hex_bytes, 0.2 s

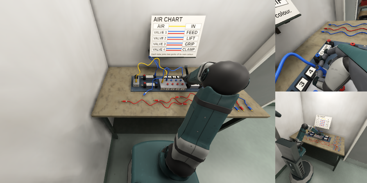R 397 530 643, -31 61 73, 95 18 25, 1, tips 19 35 106, 24 56 108, 7 45 62. Base. Head 0 49. Camera 1473, 0 75 66, 100 0 0

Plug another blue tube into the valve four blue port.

8258108557ED8056FAFFF8007F680C8027EF7F4800800800800800800800800
